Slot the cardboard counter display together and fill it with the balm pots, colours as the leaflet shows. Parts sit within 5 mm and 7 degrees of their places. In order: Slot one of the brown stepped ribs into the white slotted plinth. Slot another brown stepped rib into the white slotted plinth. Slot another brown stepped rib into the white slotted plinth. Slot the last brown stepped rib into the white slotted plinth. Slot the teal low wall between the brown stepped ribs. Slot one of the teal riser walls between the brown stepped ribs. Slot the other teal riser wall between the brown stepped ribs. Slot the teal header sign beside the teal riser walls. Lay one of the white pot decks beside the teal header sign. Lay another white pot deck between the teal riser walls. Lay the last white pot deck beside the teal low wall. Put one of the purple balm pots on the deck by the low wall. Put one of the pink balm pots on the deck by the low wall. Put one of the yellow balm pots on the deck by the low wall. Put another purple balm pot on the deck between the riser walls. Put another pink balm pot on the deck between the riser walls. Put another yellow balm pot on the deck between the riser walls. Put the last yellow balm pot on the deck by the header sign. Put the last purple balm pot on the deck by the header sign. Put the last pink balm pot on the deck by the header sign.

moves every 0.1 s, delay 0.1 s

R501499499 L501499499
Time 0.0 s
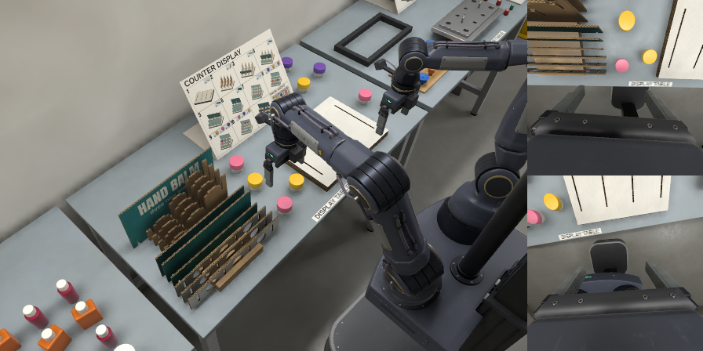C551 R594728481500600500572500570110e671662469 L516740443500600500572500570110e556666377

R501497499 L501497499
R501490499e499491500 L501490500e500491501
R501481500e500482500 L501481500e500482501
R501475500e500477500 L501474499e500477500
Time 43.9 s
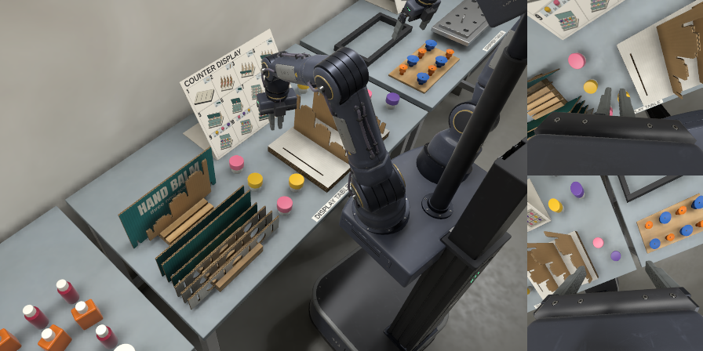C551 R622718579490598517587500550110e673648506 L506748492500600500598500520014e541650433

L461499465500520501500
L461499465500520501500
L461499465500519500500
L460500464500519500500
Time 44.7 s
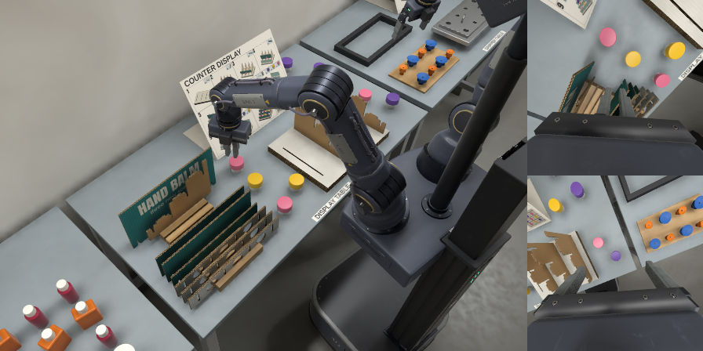C551 R622718579490598517587500550110e673648506 L473748463500600501593500464014e532654424

L461499465499519500500
L462499466499519500500
L465499468500518500500
L472499474500515501500
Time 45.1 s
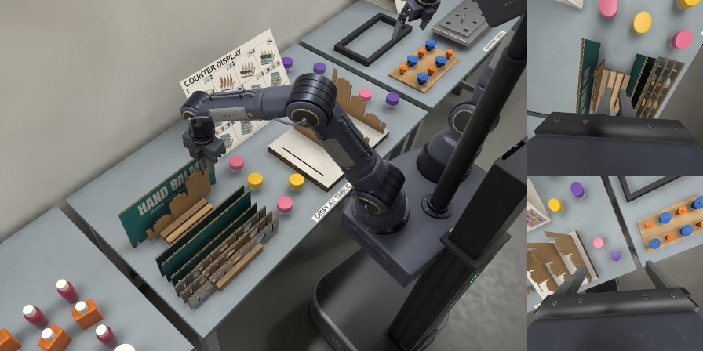C551 R622718579490598517587500550110e673648506 L458748449501600500581499441014e525659423

L480499480500510501500
L491499491500505501500
hold
L501499500
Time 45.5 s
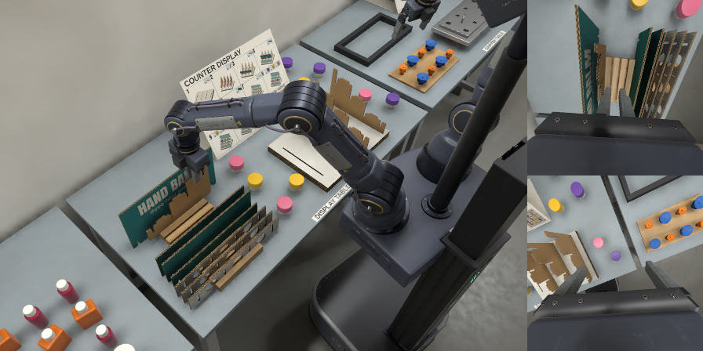C551 R622718579490598517587500550110e673648506 L452748444500600500575500433014e522661422

L502499500500500500500
L500500501
L491505509e491508511
L483512516e483516518
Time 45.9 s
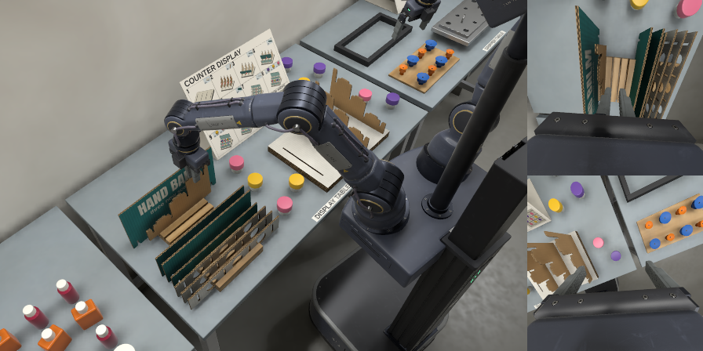C551 R622718579490598517587500550110e673648506 L451749445500600500575500433014e521662424

L483521516
L489527510
L495530504
L499530501
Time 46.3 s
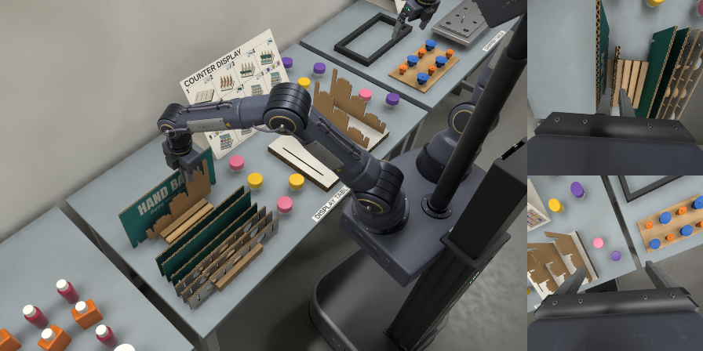C551 R622718579490598517587500550110e673648506 L445759450500600500575500433014e514669429

L501528500
L502525499500500500486
L501515499
L501506499
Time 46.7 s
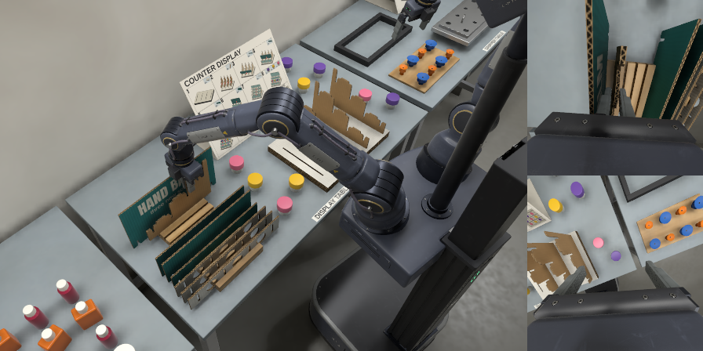C551 R622718579490598517587500550110e673648506 L445770450501600500575499433014e511672430

L501500500
hold
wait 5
L502499500
hold
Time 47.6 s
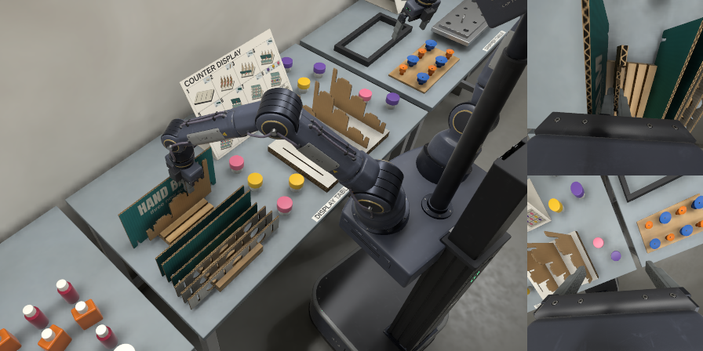C551 R622718579490598517587500550110e673648506 L445770450500600500575500433005e511672430

hold
hold
L502485499
L502471499
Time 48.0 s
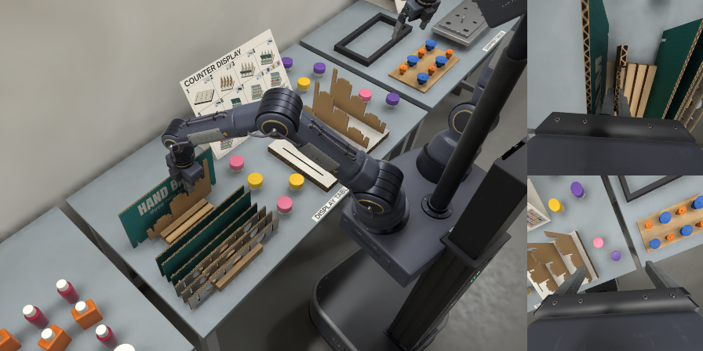C551 R622718579490598517587500550110e673648506 L446768450500600500575500433005e511672430

L501456499
L501451500
L504448502
L508450504500499500500
